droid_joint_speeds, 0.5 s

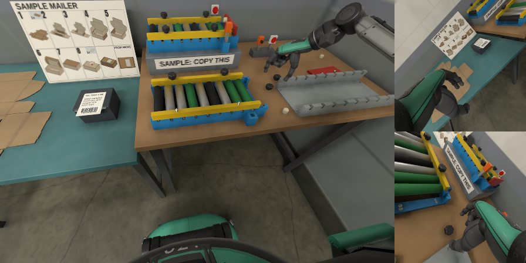R joints 84 65 -67 68 104 -67 -41, 603 -420 926, 0 0 -100, 78 63 0, 46, tips 15 5 125, 15 88 126, 6 43 74, -10 41 66, -21 39 59. L joints 142 123 -86 108 97 -100 -23, 274 559 1063, 1 0 -100, -98 19 -1, 46, tips 15 -16 124, 24 -78 126, 7 -77 125, -10 -40 66, -22 -39 59. Torso joints 206. Base. Head -10 45. Camera 152 -14 1243, 57 -12 -82, -17 -98 3

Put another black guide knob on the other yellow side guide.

[-0.15, -0.01, 0.00, -0.02, 0.03, 0.14, -0.08, 0.72, 0.000, 0.013, 0.000, 0.000, -0.015, 0.001, 0.000, 0.002, 0.000, 0.000, 0.000, 0.002, -0.001, 0.000, 0.003, 0.00, 0.00, 0.00, 0.00, 0.00, 0.00, 0.00, 0.52, 0.000, 0.000, 0.000, 0.000, 0.000, 0.000, 0.000, 0.000, 0.000, 0.000, 0.000, 0.000, 0.000, 0.000, 0.000, 0.000, 0.000, 0.000, 0.000, 0.00, 0.00]
